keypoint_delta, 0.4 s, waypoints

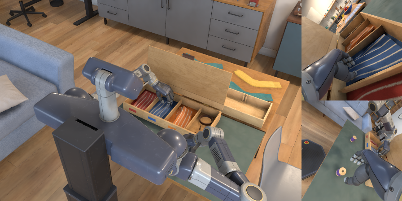R 159 1111 880, 0 100 0, -74 0 67, 61, tips 15 9 125, 21 85 125, 4 85 125, -13 86 122, -27 87 109. L 89 1182 1329, 21 98 1, -86 18 47, 21, tips 15 -28 125, 21 -64 125, 4 -64 126, -13 -65 122, -28 -67 109. Base. Camera 1207, 0 66 75, 100 0 0

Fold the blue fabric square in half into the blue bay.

R500500500504500498497500504t500501500i500499500m500500500r500500500l500500500 L513500493466504518511501496t500518499i500489500m500489500r500489500l500489500 B500500500
